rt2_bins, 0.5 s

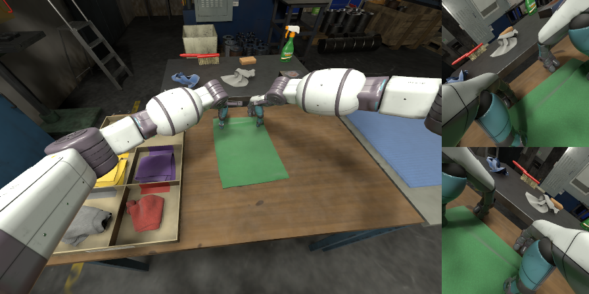R 864 -255 823, -2 0 -100, 98 17 -2, 70, tips 21 13 153, 30 103 155, 6 104 155. L 868 -80 822, -2 0 -100, -98 18 2, 70, tips 21 -13 153, 30 -104 155, 6 -104 154. Base. Head -6 50. Camera 205 -8 1408, 63 -6 -77, -10 -100 0

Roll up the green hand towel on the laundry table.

0 128 128 123 128 128 128 113 128 130 128 128 127 128 128 127 128 128 128 125 128 128 128 111 128 127 128 128 129 128 128 130 128 128 128 128 128 128
